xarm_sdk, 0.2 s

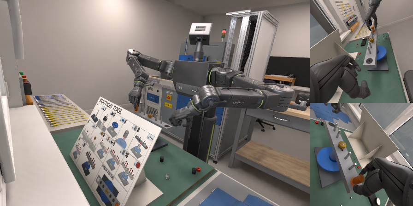R 438 -127 986, -2 -2 -100, 85 52 -3, 16, tips 13 20 104, 13 60 106, 5 37 62, -8 34 56, -18 33 50. L 440 210 982, -21 -15 -96, -57 82 0, 17, tips 14 -19 90, 14 -60 92, 5 -37 62, -8 -34 55, -18 -33 50. Base. Camera 992 625 1273, -66 -70 -27, -74 66 8
right.set_servo_cartesian([438.4, -126.6, 986.0, -178.3, 0.2, 121.6])
right.set_gripper_position(168)
right.move_thumb(12.9, 19.5, 104.1)
right.move_index(13.0, 59.6, 105.7)
right.move_middle(5.2, 36.5, 62.3)
right.move_ring(-8.4, 33.7, 55.5)
right.move_little(-18.0, 32.7, 50.0)
left.set_servo_cartesian([440.0, 209.8, 982.3, -179.8, -15.2, -145.0])
left.set_gripper_position(177)
left.move_thumb(14.1, -19.0, 90.5)
left.move_index(13.9, -60.1, 91.6)
left.move_middle(5.4, -36.6, 61.9)
left.move_ring(-8.3, -33.9, 55.1)
left.move_little(-17.6, -33.0, 50.0)
base.move(0.0, 0.0, 0.0)

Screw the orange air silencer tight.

right.set_servo_cartesian([441.1, -125.9, 987.5, -179.7, -0.3, 151.6])
right.set_gripper_position(169)
right.move_thumb(12.1, 19.7, 104.2)
right.move_index(12.9, 59.3, 105.6)
right.move_middle(5.1, 36.1, 61.7)
right.move_ring(-8.5, 34.4, 55.4)
right.move_little(-17.9, 32.7, 50.1)
left.set_servo_cartesian([440.2, 210.4, 982.2, -179.7, -15.3, -145.0])
left.set_gripper_position(182)
left.move_thumb(13.3, -18.5, 90.5)
left.move_middle(5.4, -36.7, 61.5)
left.move_ring(-8.4, -33.8, 55.0)
left.move_little(-17.8, -33.0, 49.7)
